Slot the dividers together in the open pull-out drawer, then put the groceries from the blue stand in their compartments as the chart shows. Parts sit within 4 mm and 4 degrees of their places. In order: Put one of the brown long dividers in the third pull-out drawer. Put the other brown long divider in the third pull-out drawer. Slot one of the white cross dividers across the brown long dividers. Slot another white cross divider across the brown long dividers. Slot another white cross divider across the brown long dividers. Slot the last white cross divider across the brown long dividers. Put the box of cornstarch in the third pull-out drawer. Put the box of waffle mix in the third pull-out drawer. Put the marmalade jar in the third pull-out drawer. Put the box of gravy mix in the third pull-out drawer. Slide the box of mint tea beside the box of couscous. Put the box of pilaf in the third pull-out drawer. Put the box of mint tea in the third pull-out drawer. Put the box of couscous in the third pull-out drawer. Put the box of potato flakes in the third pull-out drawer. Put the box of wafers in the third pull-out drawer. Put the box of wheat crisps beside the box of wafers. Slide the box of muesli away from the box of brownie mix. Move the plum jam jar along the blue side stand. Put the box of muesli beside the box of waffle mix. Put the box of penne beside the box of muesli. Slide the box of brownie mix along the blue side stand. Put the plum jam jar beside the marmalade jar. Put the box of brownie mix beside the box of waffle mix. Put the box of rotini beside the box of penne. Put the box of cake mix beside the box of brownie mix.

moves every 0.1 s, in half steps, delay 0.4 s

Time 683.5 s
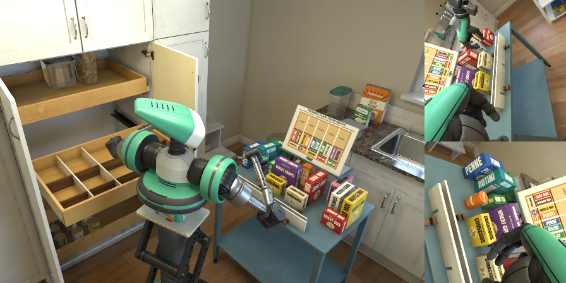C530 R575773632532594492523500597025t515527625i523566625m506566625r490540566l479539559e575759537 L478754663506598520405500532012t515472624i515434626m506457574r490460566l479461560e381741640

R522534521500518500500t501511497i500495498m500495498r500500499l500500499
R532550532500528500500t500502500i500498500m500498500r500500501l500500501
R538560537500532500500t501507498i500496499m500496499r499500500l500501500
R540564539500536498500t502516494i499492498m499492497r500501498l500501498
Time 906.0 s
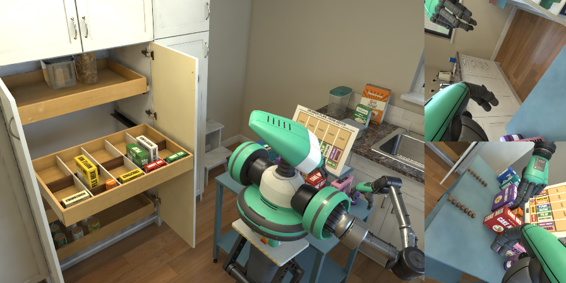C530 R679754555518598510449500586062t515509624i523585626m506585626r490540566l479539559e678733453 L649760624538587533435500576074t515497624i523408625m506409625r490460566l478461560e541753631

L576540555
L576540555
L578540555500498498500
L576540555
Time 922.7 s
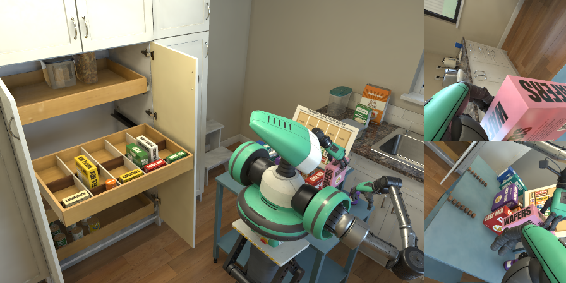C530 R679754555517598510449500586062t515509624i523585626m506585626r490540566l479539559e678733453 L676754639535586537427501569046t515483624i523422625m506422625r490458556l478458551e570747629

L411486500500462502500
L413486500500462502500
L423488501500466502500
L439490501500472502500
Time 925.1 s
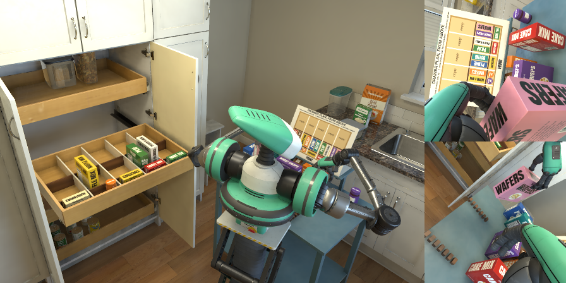C530 R640754612512598516421500561062t515509624i523585626m506585626r490540566l479539559e676733516 L569747676490586549402500480046t514483624i525422625m507422625r490457556l478458551e480748633

B500544580
B501541575
B501538570
B501535562
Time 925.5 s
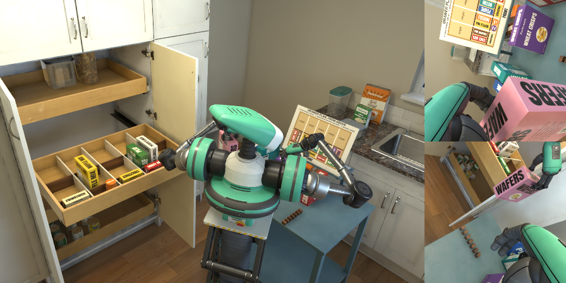C530 R608754636509598518410500543062t515509624i523585626m506585626r490540566l479539559e666733545 L526747683480587546409500460046t514483624i525422625m507422625r490457556l478458551e452748624

B501530554
Lt506457484 B501525545
B501519536
B501514525
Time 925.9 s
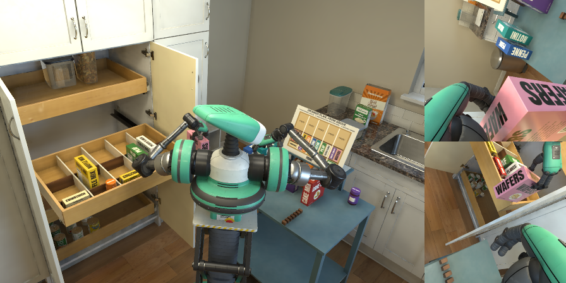C530 R573754652505598520403500524062t515509624i523585626m506585626r490540566l479539559e649733577 L483747682471587541419501441046t514483624i525422625m507422625r490457556l478458551e423748608

B501508515
hold
hold
hold
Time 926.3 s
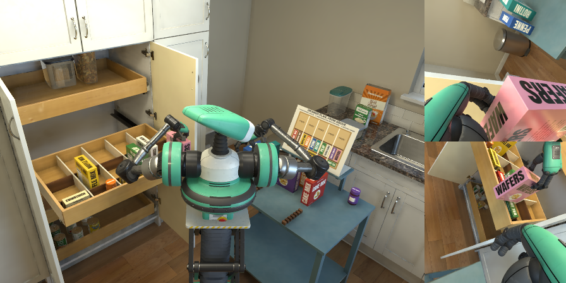C530 R552754658503598520401500512062t515509624i523585626m506585626r490540566l479539559e634733594 L458747676466587537427501432046t515483624i525422625m507422625r490457556l478458551e406748595

hold
hold
hold
L491500525
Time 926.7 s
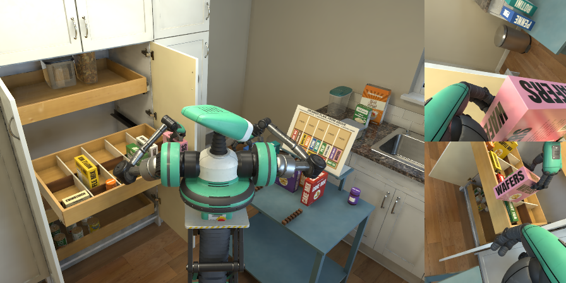C530 R549754659502598520400500510062t515509624i523585626m506585626r490540566l479539559e631733598 L456747675465586537428500431046t516483624i525422625m507422625r490457556l478458551e403748592

L482502552
L473506579
L469508593500502500500
L464508601
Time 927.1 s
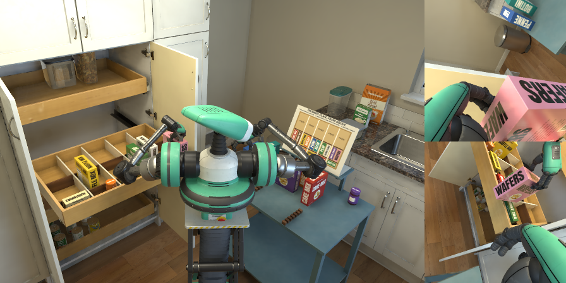C530 R549754659502598520401500510062t515509624i523585626m506585626r490540566l479539559e631733598 L455747677465586537428500431046t516483624i525422625m507422625r490457556l478458551e404748593

L464508601502502502500
L464508601
L464506601
L464506599
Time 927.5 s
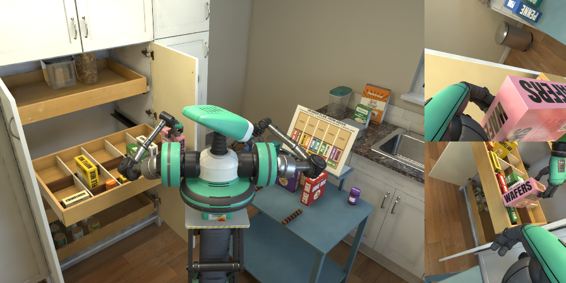C530 R550754659502598520401500510062t515509624i523585626m506585626r490540566l479539559e631733598 L450749692466587536427500431046t516483624i525422625m507422625r490457556l478458551e407747598

L467506593
L475504576502502500500
L482502554
L491500529
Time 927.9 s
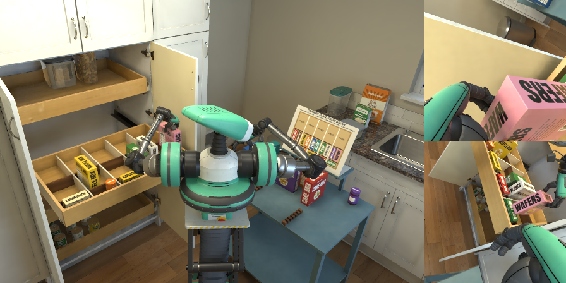C530 R549754659502598520401500510062t515509624i523585626m506585626r490540566l479539559e631733598 L443751713465587536427499432046t516483624i525422625m507422625r490457556l478458551e414744609

hold
hold
hold
hold
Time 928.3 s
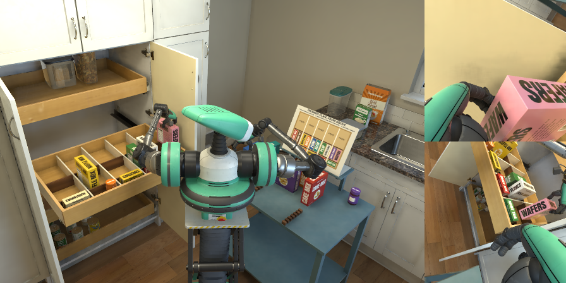C530 R549754659502598520401500510062t515509624i523585626m506585626r490540566l479539559e631733598 L439752728466587536426499433046t516483624i525422625m507422625r490457556l478458551e422738618

hold
L498496500
hold
hold
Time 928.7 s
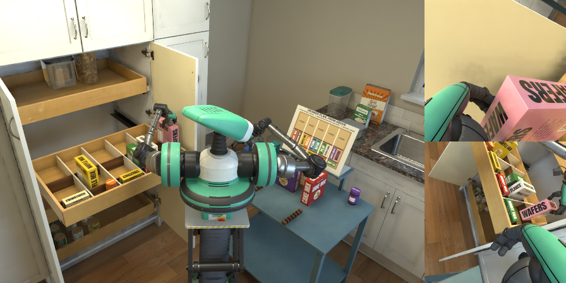C530 R549754659502598520401500510062t515509624i523585626m506585626r490540566l479539559e631733598 L439752728466586537426499433046t516483624i525422625m507422625r490457556l478458551e423737618

hold
L504524496500500502500
L508550497
L506572497
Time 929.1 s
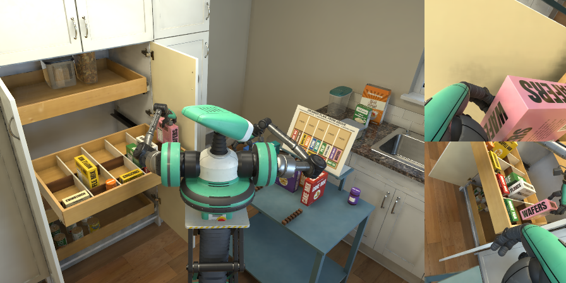C530 R549754659502598520401500510062t515509624i523585626m506585626r490540566l479539559e631733598 L438752728466586537426500433046t516483624i525422625m507422625r490457556l478458551e423737618

L504572498
L500570498
L500562500
L500550500
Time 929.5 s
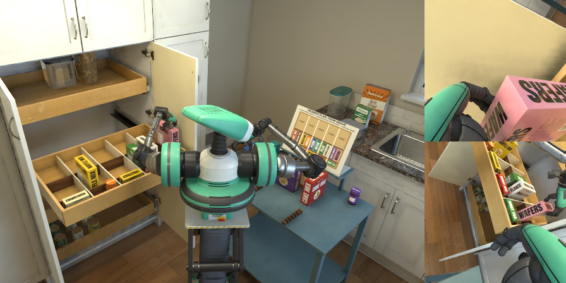C530 R549754659502598520401500510062t515509624i523585626m506585626r490540566l479539559e631733598 L439759728465586537426499433046t516483624i525422625m507422625r490457556l478458551e423739617

L500538498
L500518498
L500506498
hold
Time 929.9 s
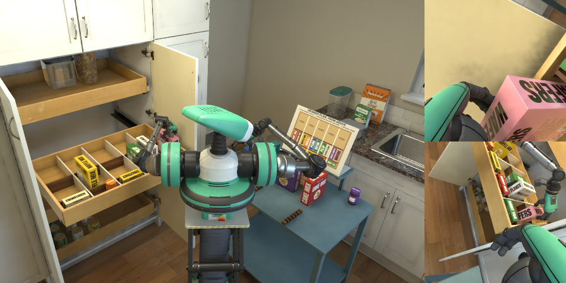C530 R549754659502598520401500510062t515509624i523585626m506585626r490540566l479539559e631733598 L439773728465586537426499433046t516483624i525422625m507422625r490457556l478458551e423745615

hold
L500504500t504467491i498518497m499517496
Lt501488498i499506499m500506499
Lt500501500i500499500m500499500
Lt500501500i500499500m500499500
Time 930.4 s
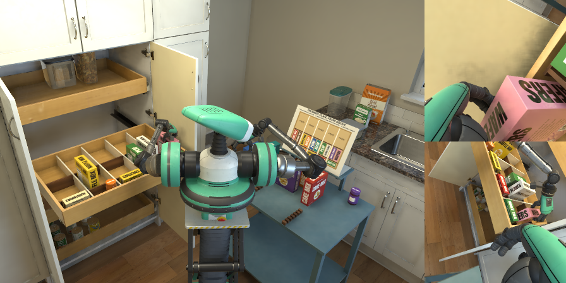C530 R549754659502598520401500510062t515509624i523585626m506585626r490540566l479539559e631733598 L439777728465586537426499433047t516484624i524422625m507422625r490457556l478458551e424747614

Lt500501500i500498500m500498500
Lt501501500i500498500m500498500
Lt501505500i500495500m500495500r500501501l500501501
Lt500508499i500492500m500492500r500501502
Lt500505500i500495500m500495500r500502506l501502505
Lt499501500i499499500m500499500r500501504l501501504
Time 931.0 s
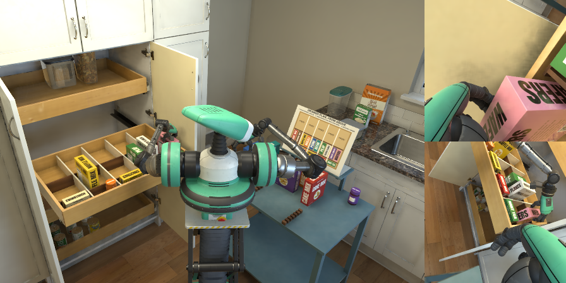C530 R550754659502598520401500510062t515509624i523585626m506585626r490540566l479539559e631733597 L439777728465586537426499433052t515487624i524420625m507420625r490457556l478458551e424747614

Li499503500m500502500l501502504
Lt500498500r500500502l501501503
hold
Lt500499500r500500502
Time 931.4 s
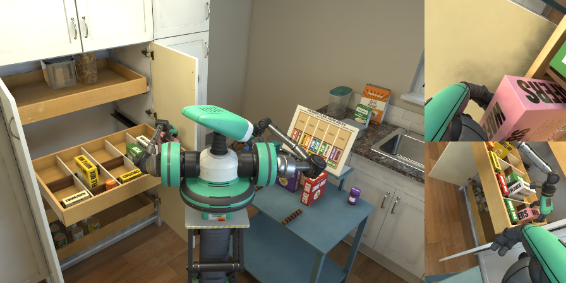C530 R549754659502598520401500510062t515509624i523585626m506585626r490540566l479539559e631733598 L439777728465586537426499433066t515493624i524413625m507413625r490459558l478460553e424747614

Lr500500502l500500501
Lr500500502l500500501
L500496500r500500502
L500478500r500500502l500499501
L500454500
L500428498
L503416492500504500500
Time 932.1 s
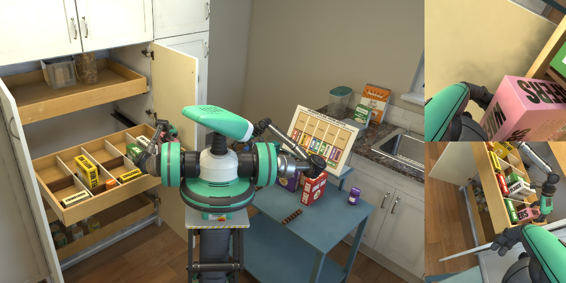C530 R549754659502598520401500510062t515509624i523585626m506585626r490540566l479539559e631733598 L439777728465586537426499433062t515491624i523415625m507414625r490459564l479462558e424747614

L507424471500514500500
L514444447500526500500
L516472429498534500500
L517490423498538500500
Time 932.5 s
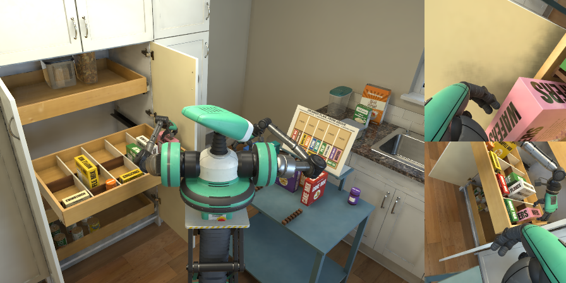C530 R549754659502598520401500510062t515509624i523585626m506585626r490540566l479539559e631733598 L439769728465586537426499433062t515491624i523415625m507414625r490459566l479461559e423744615

L519500422498538500500
L519500422498538498500
L519498424496538498500
L519500424496540500500
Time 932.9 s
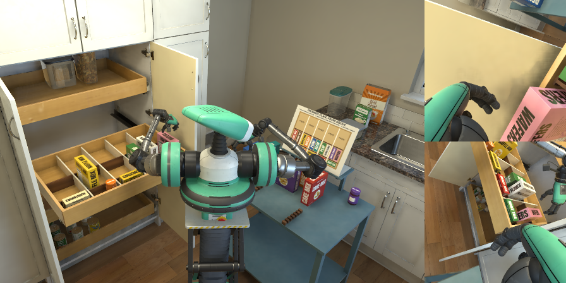C530 R550754659502598520401500510062t515509624i523585626m506585626r490540566l479539559e631733598 L442757719471586543417499445062t515491624i523415625m507414625r490459566l479461559e417743611

L519500422498540500500
L519500422498538500500
L519498424498538498500
L519498424496540498500
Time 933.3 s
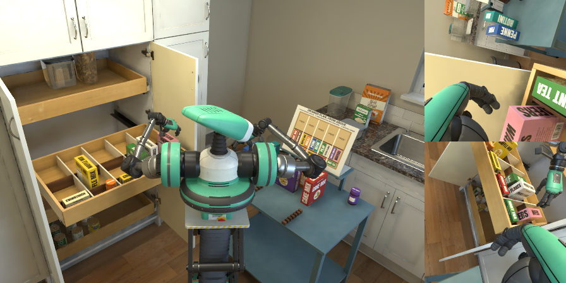C530 R549754659502598520401500510062t515509624i523585626m506585626r490540566l479539559e631733598 L446756703483586548405499469062t515491624i523415625m507415625r490459566l479461559e409747602

L519498424496540500500
L519500424498538500500
L519500426498538500500
L518500430496536500500
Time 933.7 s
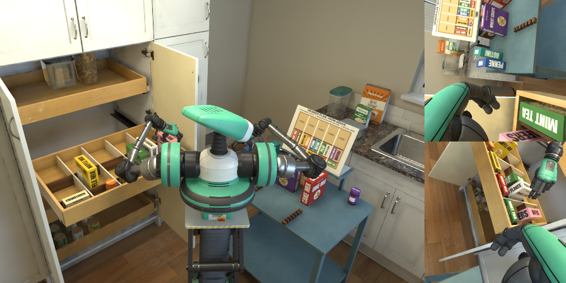C530 R549754659502598520401500510062t515509624i523585626m506585626r490540566l479539559e631733598 L450756688497586551400499495062t515491624i523415625m507415625r490459566l479461559e404748594

L515498443496530500500
L511500457498522498500
L507500477498512498500
hold
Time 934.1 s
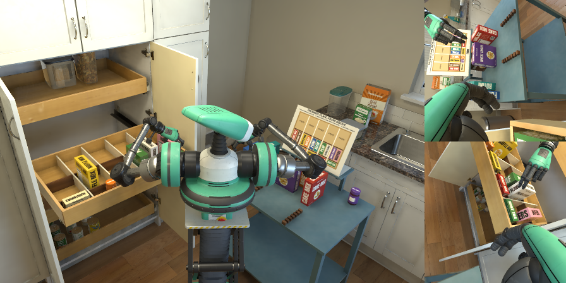C530 R549754659502598520401500510062t515509624i523585626m506585626r490540566l479539559e631733598 L454756672510586550403499522062t515491624i523415625m507415625r490459566l479461559e400748587

hold
hold
B500500498
B500500491
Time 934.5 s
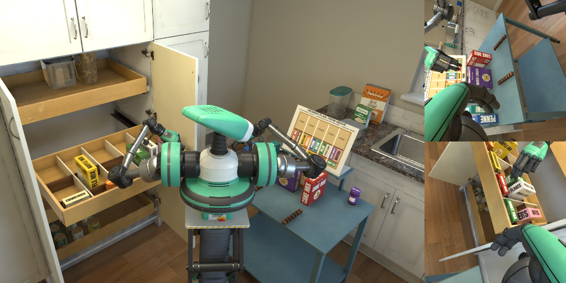C530 R549754659502598520401500510062t515509624i523585626m506585626r490540566l479539559e631733598 L456755663519587547407500538062t515491624i523415625m507415625r490459566l479461559e399748583

B499499480
B499499469
B499499459
B499499449
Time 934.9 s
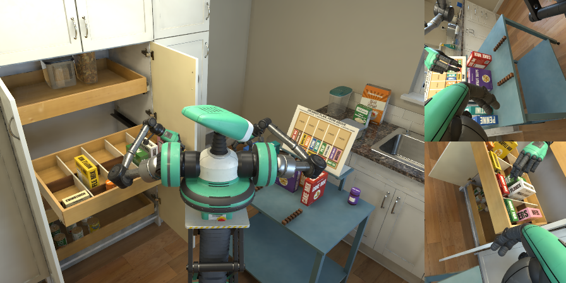C530 R550754659502598520401500510062t515509624i523585626m506585626r490540566l479539559e631733597 L456755663519587546408500538062t515491624i523415625m507415625r490459566l479461559e399748584

L500500500 B498498440
B498498432
B498498426
B498497421
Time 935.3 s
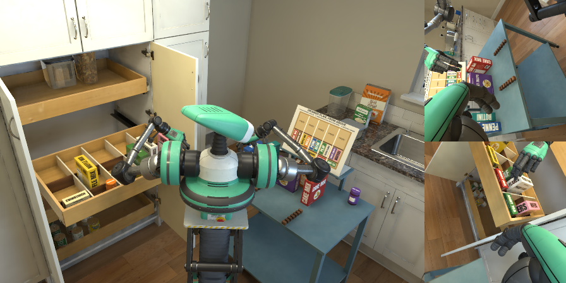C530 R558754655504598520402500518062t515509624i523585626m506585626r490540566l479539559e634733588 L465755667522587544411500545062t515491624i523415625m507415625r490459566l479461559e402748593

B497497418
B497497416
B497498415
B498498416
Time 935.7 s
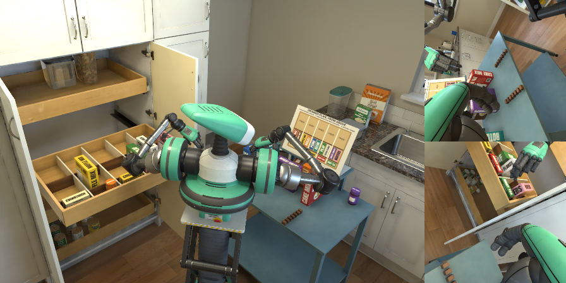C530 R576754645507598519407500536062t515509624i523585626m506585626r490540566l479539559e638733564 L487755673530587539421500561062t515491624i523415625m507415625r490459566l479461559e411748612

B498498419
B498497423
B498498428
B498498435
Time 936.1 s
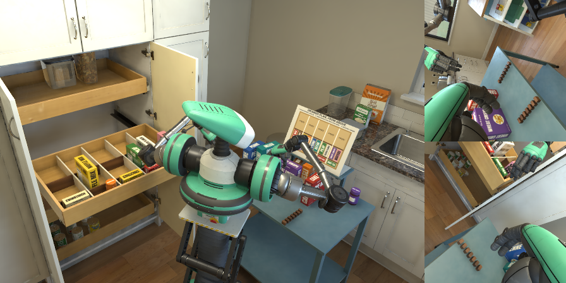C530 R596754626511598517418500557062t515509624i523585626m506585626r490540566l479539559e637733533 L516755675539587531438500578062t515491624i523415625m507415625r490459566l479461559e428748634

B498498443
B498498452
B499499462
B500499473
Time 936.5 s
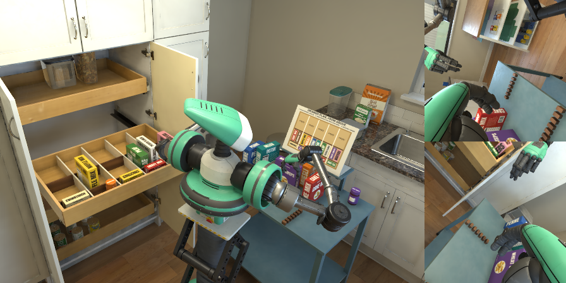C530 R609754606515598514433500574062t515509624i523585626m506585626r490540566l479539559e629733506 L542755671544587522456500590062t515491624i523415625m507415625r490459566l479461559e447748650

B500500484
B499501493
B499503492
B499508483
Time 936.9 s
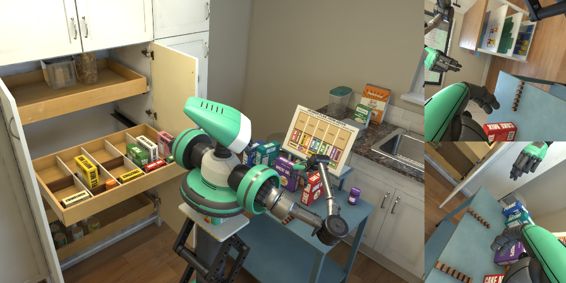C530 R616754591517598512444500583062t515509624i523585626m506585626r490540566l479539559e621733489 L558755665547587515470500595062t515491624i523415625m507415625r490459566l479461559e461748658

B499513471
B498518461
B498522451
B498527442
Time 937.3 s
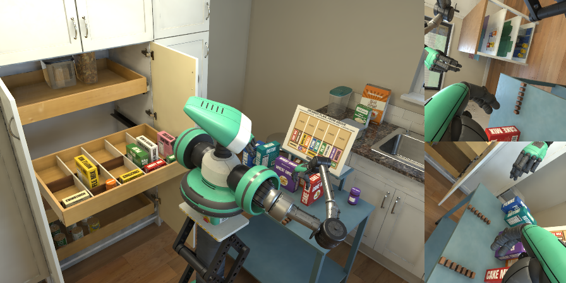C530 R617754588517598511447500585062t515509624i523585626m506585626r490540566l479539559e618733485 L562755663548587514473500596062t515491624i523415625m507415625r490459566l479461559e465748660

B499530433
B498533427
B498535422
B498536418
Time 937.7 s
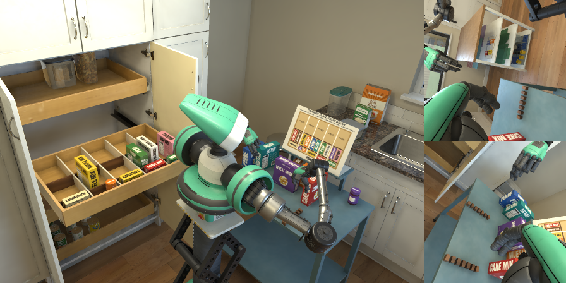C530 R615754581518598509456500590062t515509624i523585626m506585626r490540566l479539559e606733480 L568755662549587508483500599062t515491624i523415625m507415625r490459566l479461559e471748669

B499537415
B498538415
B498538417
B498536419
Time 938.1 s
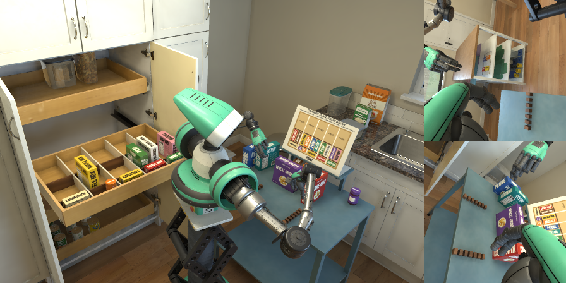C530 R609754571520598505475500597062t515509624i523585626m506585626r490540566l479539559e580733473 L580755659549587498503500600062t515491624i523415625m507415625r490459566l479461559e486748686

L500500500 B498534423
B498532428
B498529436
B498525444
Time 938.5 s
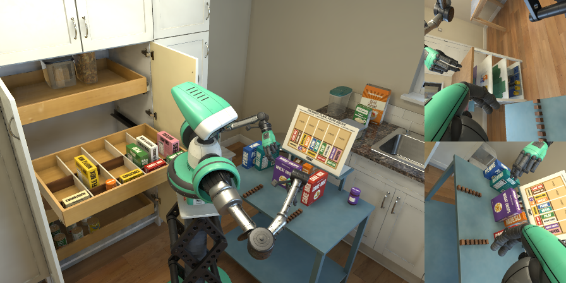C530 R598754558520598500502500600062t515509624i523585626m506585626r490540566l479539559e541733472 L594755651547587485530500595062t515491624i523415625m507415625r490459566l479461559e514748703

B498521453
B499517462
B499512473
B499506485
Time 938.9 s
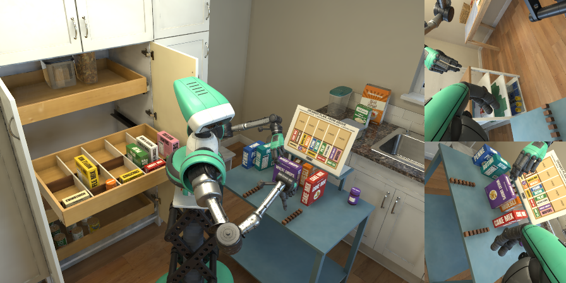C530 R590754552520598496519500598062t515509624i523585626m506585626r490540566l479539559e521733476 L602755644544587477546500589062t515491624i523415625m507415625r490459566l479461559e529748708

hold
hold
hold
hold
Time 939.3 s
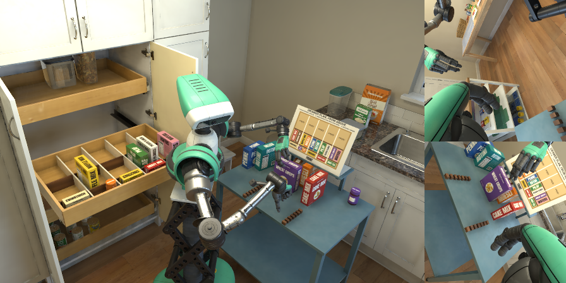C530 R584754549519598494530500595062t515509624i523585626m506585626r490540566l479539559e507733481 L607755639541587472556500583062t515491624i523415625m507415625r490459566l479461559e541748711

hold
L509508527500502500500t500502500i500498500m500498500
L518518554500506500500i500497500
L527528578500508500500t500502500
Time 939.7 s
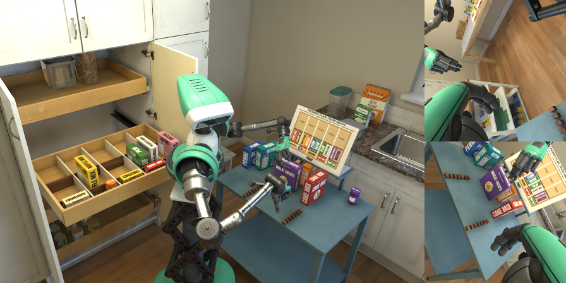C530 R583754548519598494531500595062t515509624i523585626m506585626r490540566l479539559e506733481 L607755638541587472557500582062t515491624i523415625m507415625r490459566l479461559e542748711

L532532590500510500500
L535534599500510500500
L535534601500510500500
L535534601502510500500
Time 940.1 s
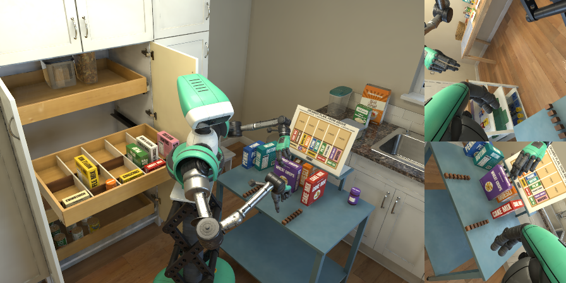C530 R583754548519598494531500595062t515509624i523585626m506585626r490540566l479539559e506733481 L609758645540587471559500581065t515493624i523413625m507413625r490459566l479461559e540747713

L535534599502510500500
L535536599502510500500
L535536599502510500500e533472492
L535540597502510498500e539466491
